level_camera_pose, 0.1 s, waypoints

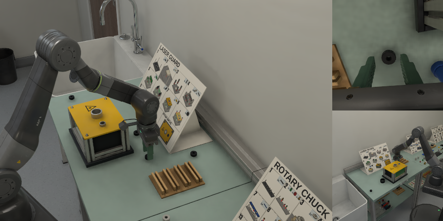R -80 1009 1183, 0 100 0, -35 0 94, 42. Base. Camera 1923, -1 57 82, 100 1 0
R480752546500600500465500594042 B500500500

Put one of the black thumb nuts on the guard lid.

R480755546500600500465500594042
